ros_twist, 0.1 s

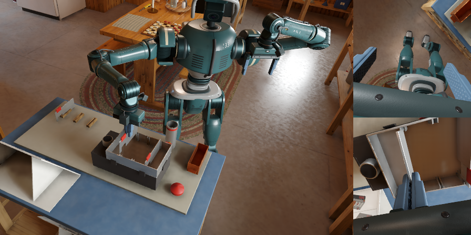R 459 -392 222, 3 -2 -100, 51 86 -1, 2. L 317 149 419, 0 0 -100, 0 -100 0, 110. Base. Camera 1257 -388 1000, -74 17 -65, 14 99 9

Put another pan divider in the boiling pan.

right_twist: {linear: {x: -0.011, y: 0.007, z: -0.023}, angular: {x: 0.00, y: 0.00, z: 0.09}}
right_gripper: {position: 0.000}
left_twist: {linear: {x: 0.000, y: 0.000, z: 0.000}, angular: {x: 0.00, y: 0.00, z: 0.00}}
left_gripper: {position: 0.110}
cmd_vel: {linear: {x: 0.000, y: 0.000}, angular: {z: 0.00}}
